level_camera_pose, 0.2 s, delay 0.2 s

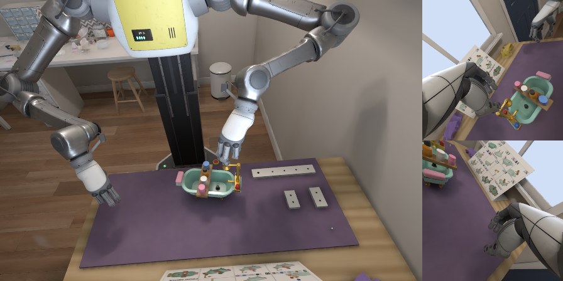R -381 660 388, 0 100 0, 62 0 -79, 39, tips 14 23 134, 26 78 135, 7 79 135, -11 44 71. L 28 518 437, -3 100 -3, 48 4 88, 30, tips 15 -27 134, 26 -74 135, 7 -74 135, -11 -43 71. Base. Camera 780, -4 72 69, 100 5 0
R405665347500600500562500421039t500500500i500500500m500500500r500500500 L507629359497600497548504588030t500500500i500500500m500500500r500500500 B500500500

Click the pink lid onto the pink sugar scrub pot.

Rr500500499 L510632360498600497519503598030m500501500
